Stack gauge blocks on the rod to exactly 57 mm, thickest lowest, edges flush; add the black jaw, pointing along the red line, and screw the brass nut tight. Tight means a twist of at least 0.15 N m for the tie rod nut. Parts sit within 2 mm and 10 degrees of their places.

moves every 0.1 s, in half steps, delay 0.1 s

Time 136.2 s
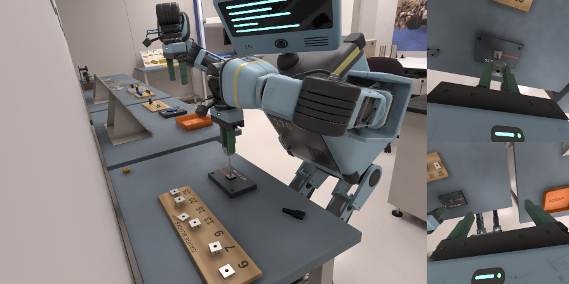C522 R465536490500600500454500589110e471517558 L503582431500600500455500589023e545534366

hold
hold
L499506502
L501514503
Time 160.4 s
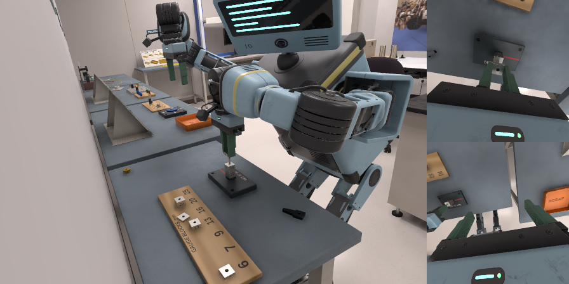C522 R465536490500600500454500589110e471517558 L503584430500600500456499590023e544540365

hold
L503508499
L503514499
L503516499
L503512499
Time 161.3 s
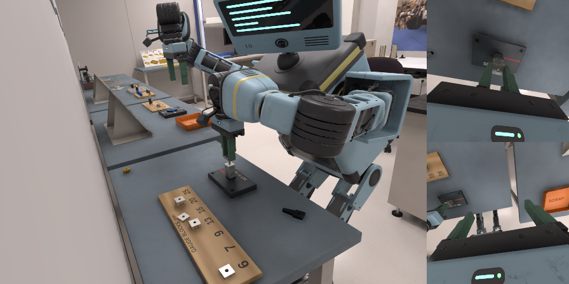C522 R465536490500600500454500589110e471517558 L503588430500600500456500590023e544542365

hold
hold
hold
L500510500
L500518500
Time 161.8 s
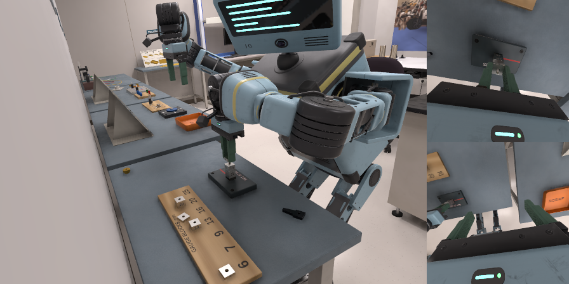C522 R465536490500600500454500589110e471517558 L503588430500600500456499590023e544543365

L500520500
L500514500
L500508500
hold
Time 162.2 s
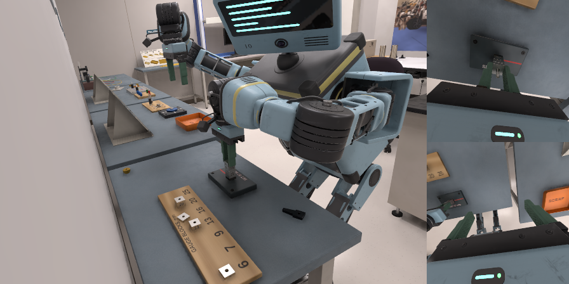C522 R465536490500600500454500589110e471517558 L503592431500600500456499590023e544545364

hold
L500502500500500500517
hold
hold
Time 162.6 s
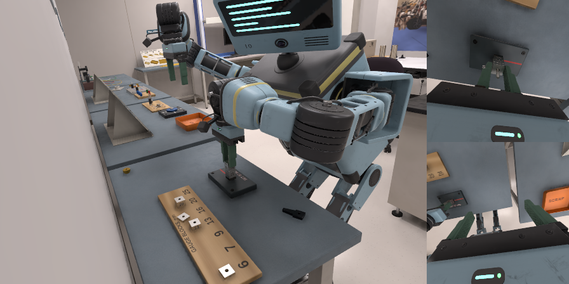C522 R465536490500600500454500589110e471517558 L503592430500600500456500590034e544545364

hold
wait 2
L500484500e502482501
L500468500
L499452497
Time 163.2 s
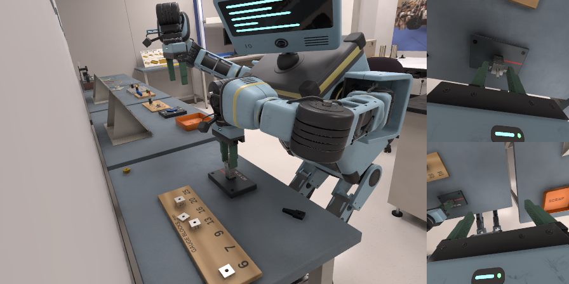C522 R465536490500600500454500589110e471517558 L503590430499600500456499590040e544542365

L496446492
L479456474500498500500
L467474456500494500500
L465488455500494500500
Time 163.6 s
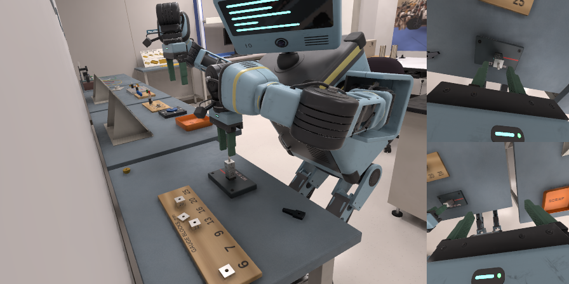C522 R465536490500600500454500589110e471517558 L500580427500600500454499589040e546538364

L471496461498494499500
L468502459498492499500
L459506446500490500500
L450516435500486500500
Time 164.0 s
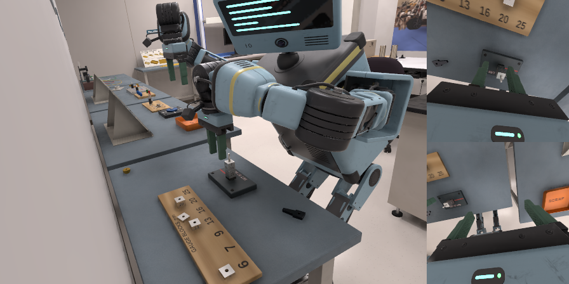C522 R465536490500600500454500589110e471517558 L493580417500600500450500586040e547540363

L448522431500484500500e503510495
L460520449499486502500
L471518464499490502500
L470524463499490502500
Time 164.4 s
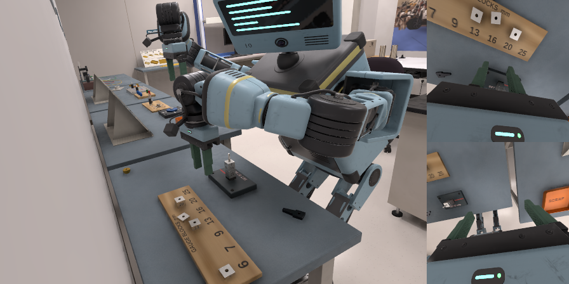C522 R465536490500600500454500589110e471517558 L484584405500600500441500581040e547542362

L461532450500488500500
L455544441500486500500
L452552439499484502500
L464542454499488502500
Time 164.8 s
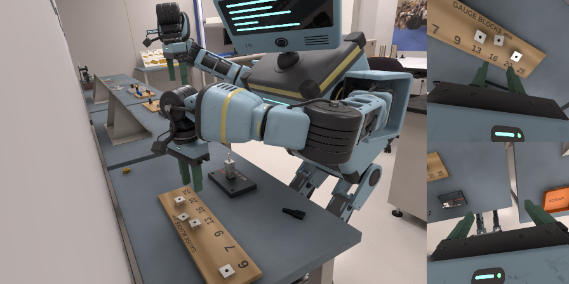C522 R465536490500600500454500589110e471517558 L475592393500600500434500575040e545547363

L479528471500494500500
L489514488
hold
hold
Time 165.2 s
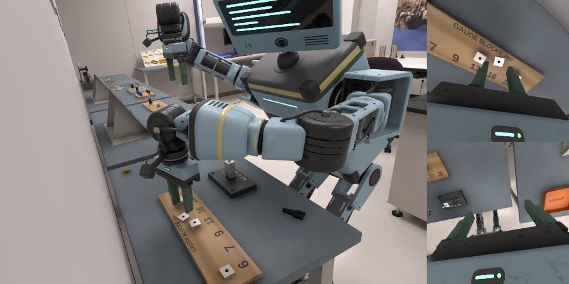C522 R465536490500600500454500589110e471517558 L471597388500600500430500572040e544549364

hold
hold
L500508500500500500496
L499520502e504502498
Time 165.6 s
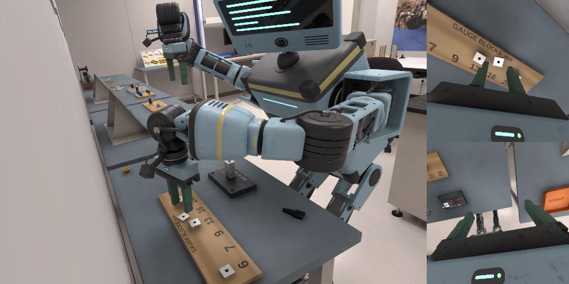C522 R465536490500600500454500589110e471517558 L471598388500600500430500572036e544549364

L498532503
L498536503499502502500
L499530502
L500520500500500500500
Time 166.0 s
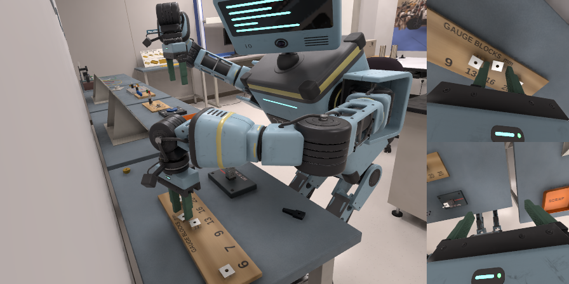C522 R465536490500600500454500589110e471517558 L470604389500600500431500572036e544551364

hold
hold
hold
L500500500500500500464
hold
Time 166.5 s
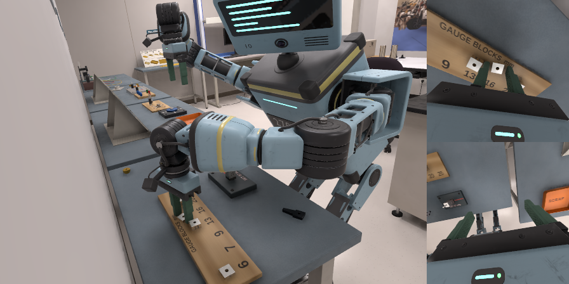C522 R465536490500600500454500589110e471517558 L470606389500600500431500572036e544552363

hold
hold
L500492500
L500478500
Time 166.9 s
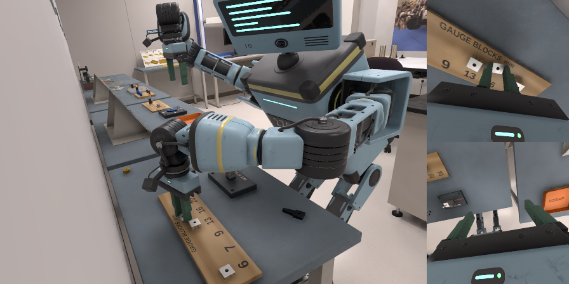C522 R465536490500600500454500589110e471517558 L470606389500600500431500572023e544552363

L504454505
L510426514500502500500
L523408530500508500500e508454498
L539404550500514500500e510450500
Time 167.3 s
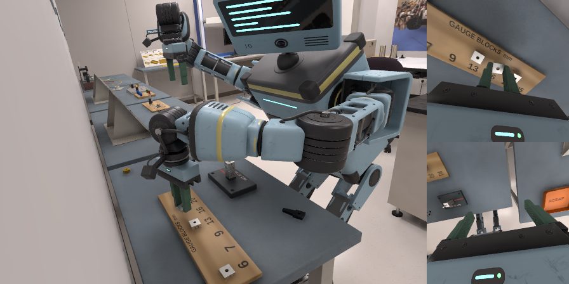C522 R465536490500600500454500589110e471517558 L472593391500600500432500573023e545545363

L555414569501518498500e514454497
L567432584501520498500
L575456592501522498500
L577478597501522498500
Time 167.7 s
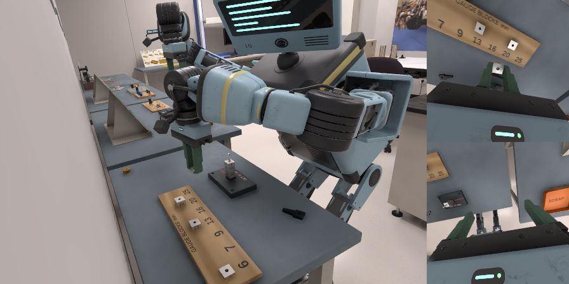C522 R465536490500600500454500589110e471517558 L482578404499600500441500581023e547538363

L575492596501518498500e493488510
L571500589501514498500e492486512
L558502571501510498500
L540502548501506498500
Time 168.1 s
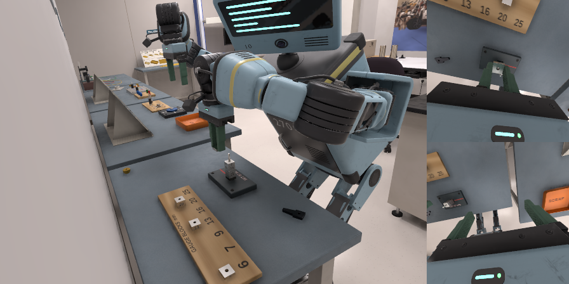C522 R465536490500600500454500589110e471517558 L499575425499600500453500588023e545535365

L520502528501504498500
hold
hold
hold
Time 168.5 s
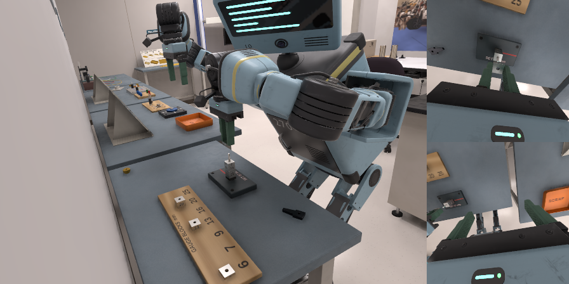C522 R465536490500600500454500589110e471517558 L503575430500600500455500589023e544535366

hold
hold
L500516500
L500532500
L500534500
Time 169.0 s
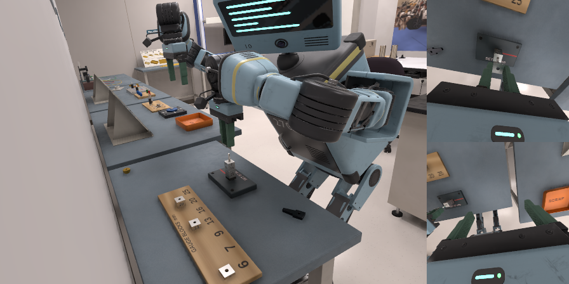C522 R465536490500600500454500589110e471517558 L503577430500600500455500589023e544535366

L500528500
L500520500
L500514500
L500512500
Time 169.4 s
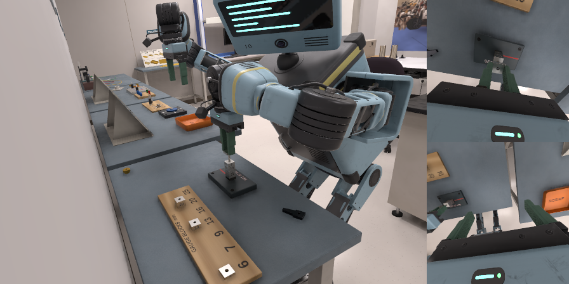C522 R465536490500600500454500589110e471517558 L503583430500600500455500589023e544539365

L500510500
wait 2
L498500499
hold
L498502499
L499508497
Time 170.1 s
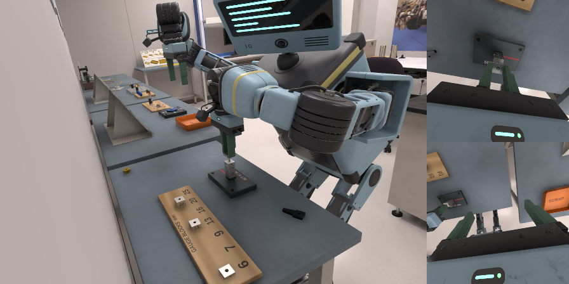C522 R465536490500600500454500589110e471517558 L503584430500600500455500589023e544540365

L499514497
L499514497
L499512497
L501508503
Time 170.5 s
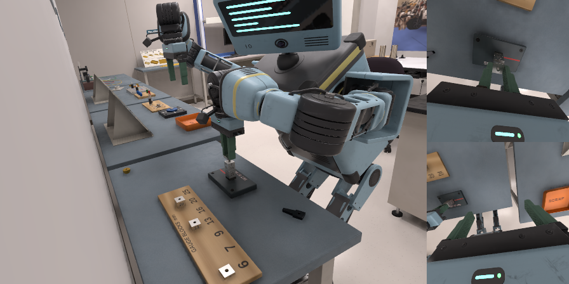C522 R465536490500600500454500589110e471517558 L503587430500600501455500590023e544542365

L501510506
hold
L500504500
hold
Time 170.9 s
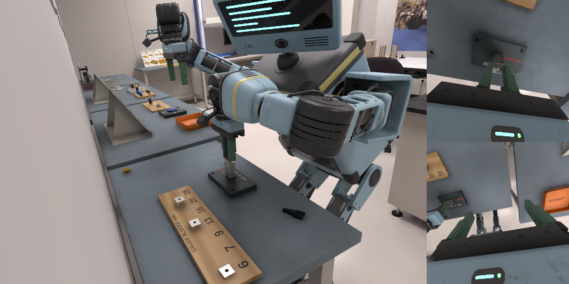C522 R465536490500600500454500589110e471517558 L503588431500600500455500589023e544542365

hold
L498500499
hold
hold
L500504500
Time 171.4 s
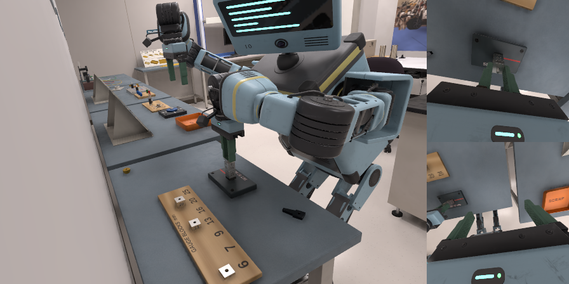C522 R465536490500600500454500589110e471517558 L503588431500600500455500589023e544542365

L500508500
L500510500
L500506500
L500504500
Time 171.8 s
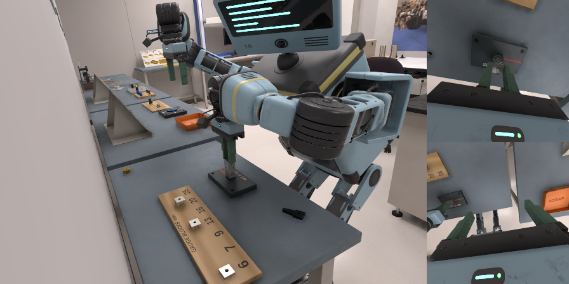C522 R465536490500600500454500589110e471517558 L503589431500600500455500589023e544543365

hold
hold
L500504500500500500517
hold
hold
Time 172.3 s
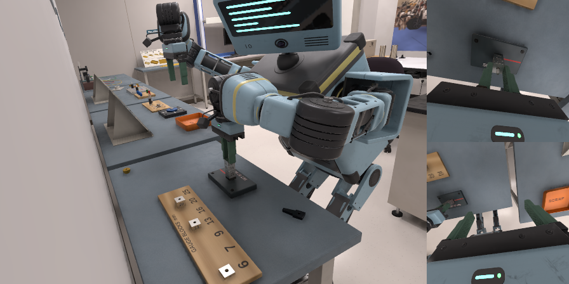C522 R465536490500600500454500589110e471517558 L503590431500600500455500589037e544543365

hold
hold
hold
L500484500
L501470498
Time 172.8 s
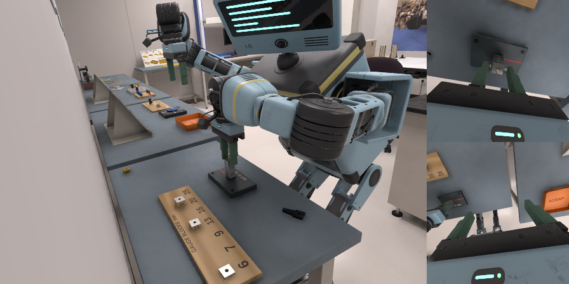C522 R465536490500600500454500589110e471517558 L503589431500600500455500589040e544543365

L506458494e508474498
L512454486500502500500e517468492
L526464469500510500500e532480478
L539480456500518500500
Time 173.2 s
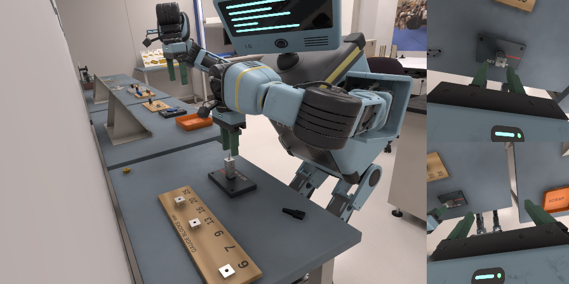C522 R465536490500600500454500589110e471517558 L506580427500600500458500591040e548538362

L535494459500518500500
L528498466500516500500
L535506459498526499500
L548512443498542499500
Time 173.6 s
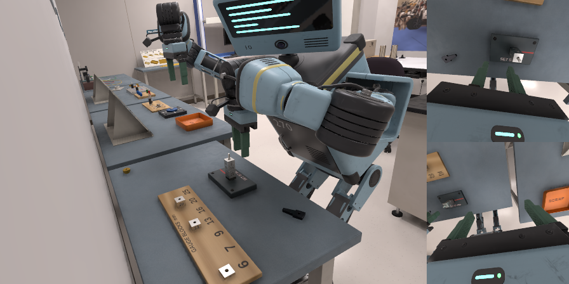C522 R465536490500600500454500589110e471518557 L514580418500600500473500596040e557540355

L563526424500558500500
L573538414500568500500
L576550412498572499500e623540453
L574556415497570501500
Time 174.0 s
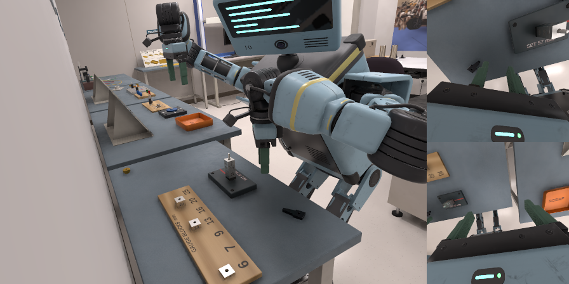C522 R465536490500600500454500589110e471517558 L529587401500600501521499598040e580549344

L566556424497562501500
L556554434498552499500
L539542454498536499500
L523526472498522499500
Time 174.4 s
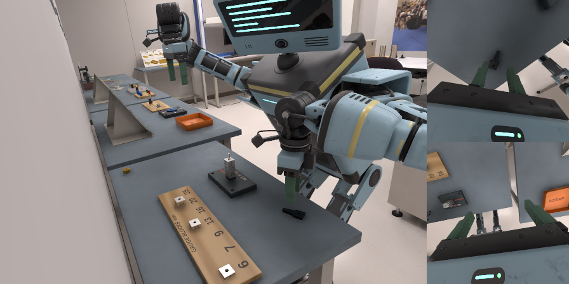C522 R465536490500600500454500589110e471517558 L541598387499600500556500583040e603555341

L511512488
hold
L498500499500500500500
hold
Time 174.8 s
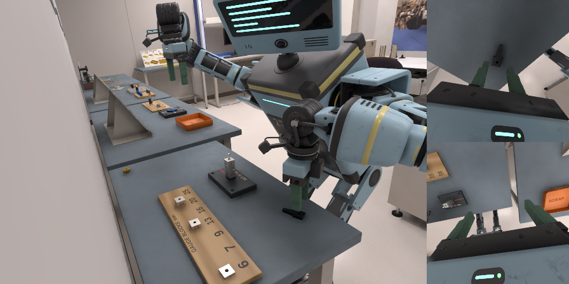C522 R465536490500600500454500589110e471517558 L542600385500600500559500580040e605556341

hold
hold
L500512500500502500500
L499524497
L499536497500502500500
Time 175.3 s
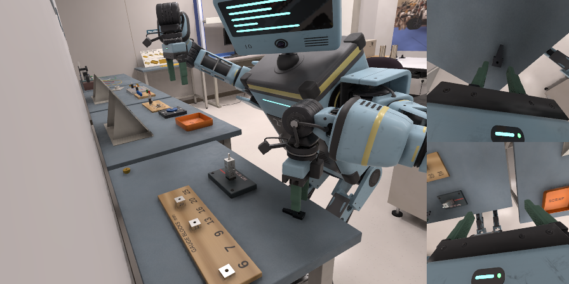C522 R465536490500600500454500589110e471517558 L542602385500600500560500580040e606557341

L499540497
L500532500
L500520500
L500510500
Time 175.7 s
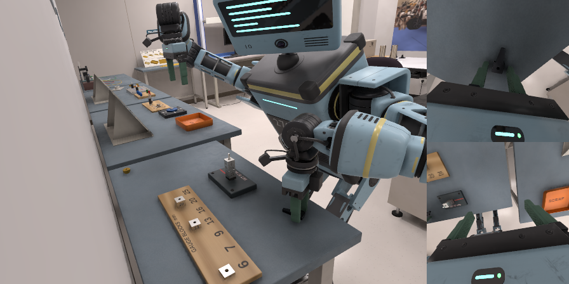C522 R465536490500600500454500589110e471517558 L542609385500600500561500580040e606559342

hold
hold
L500504500
L500502500500500500460
L500500500
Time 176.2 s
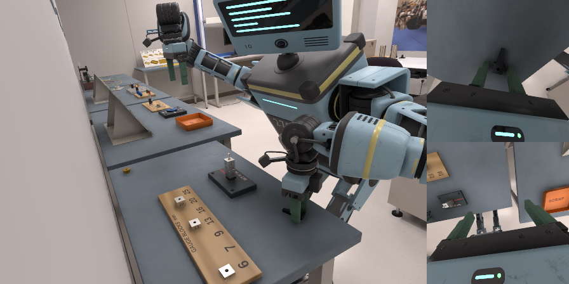C522 R465536490500600500454500589110e471517558 L542609385500600501561499580040e606559342

hold
L500502500499500502500
L500498500
L500488500
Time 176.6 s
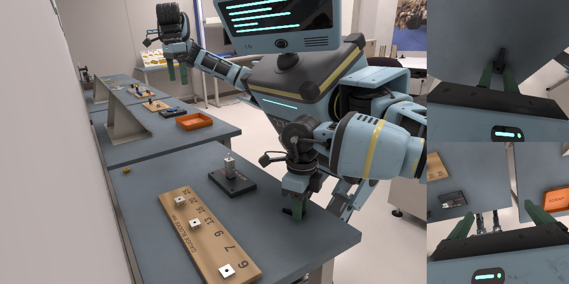C522 R465536490500600500454500589110e471517558 L542609385500600500561500580024e606559341

L498472503
L491446510500502500500e477480499
L483422522500506500500e458470498
L471406536500512500500e431462502
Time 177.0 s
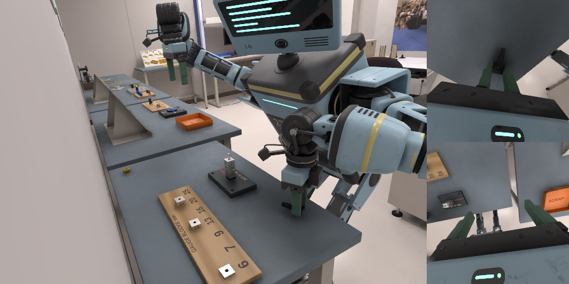C522 R465536490500600500454500589110e471517558 L541600386500600500561500579024e602555341

L459404550501518498500e409458506
L449410562501524498500
Re500502500 L440426571500528500500e388448526
L432448582500528500500e387442539
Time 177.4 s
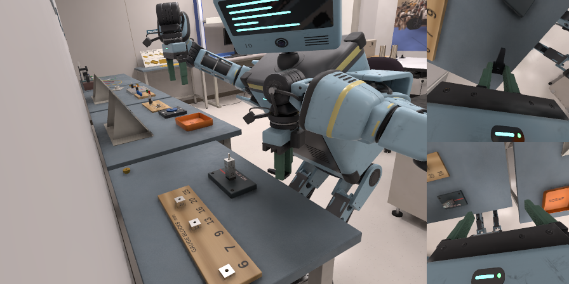C522 R465536490500600500454500589110e471517558 L531580398500600500573500569024e580545344

L427468591500526500500e384456550
L423486593500524500500e386474558
L422500590502522501500e393488565
L430504583501520503500e413490562
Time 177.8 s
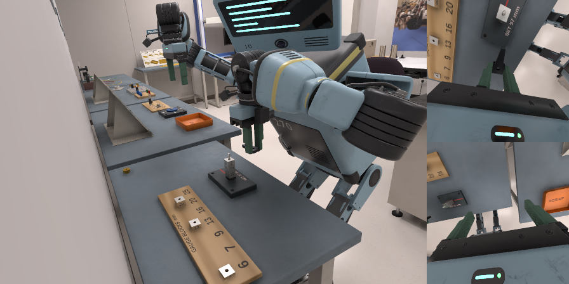C522 R465536490500600500454500589110e471517558 L515574417501600500584499553024e555538357

L439504572501514503500
L456502550501508503500
L474502531502506501500
L488502514
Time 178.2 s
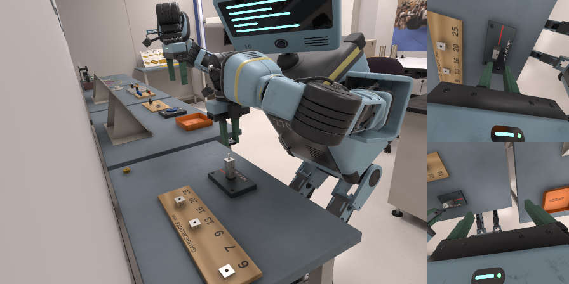C522 R465536490500600500454500589110e471517558 L504575431500600500589500545024e543537367

hold
hold
hold
hold
L502514494
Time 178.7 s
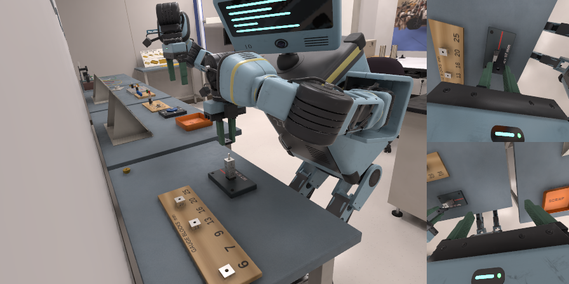C522 R465536490500600500454500589110e471517558 L503575432500600500590500544024e543537367

L502530489
L504534491
L502526497
L501520498
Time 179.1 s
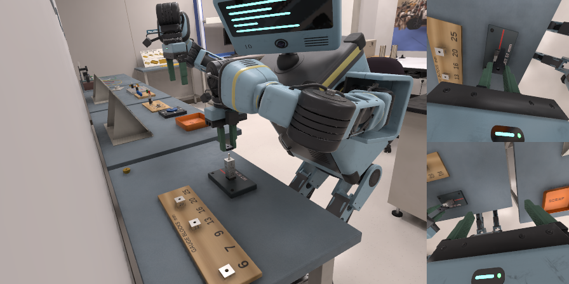C522 R465536490500600500454500589110e471517558 L503581430500600501590500544024e544541365

L498514499
L498510499
L500510500
hold
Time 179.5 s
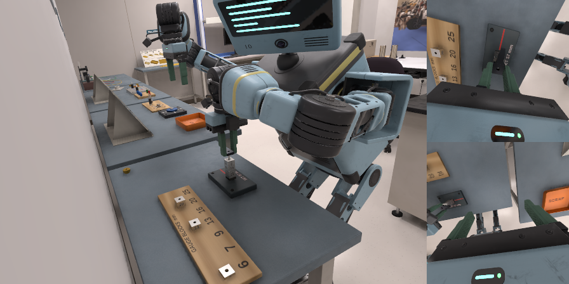C522 R465536490500600500454500589110e471517558 L503583430500600501590500544024e544542365

hold
hold
L500506500
L498514499
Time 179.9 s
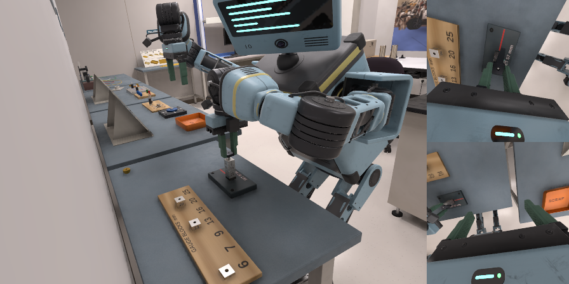C522 R465536490500600500454500589110e471517558 L503585430500600501590500544024e544543365

L498514499
L500510500
L501508503
L502508508
